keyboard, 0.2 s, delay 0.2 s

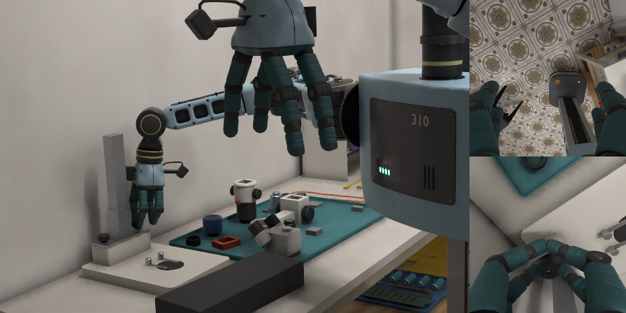R -225 482 1651, -13 99 -5, 37 1 -93, 0, tips 18 -7 127, 19 4 126, -19 18 131, -19 -16 130. L 36 137 771, 0 100 0, -47 0 88, 112, tips 19 66 131, 19 -66 131, -19 -66 131, -19 66 131. Base. Camera 567, -1 20 98, 100 5 0

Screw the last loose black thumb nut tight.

R> thumb 0 -1 0 index 0 2 1 middle 0 2 1 ring 0 -2 1
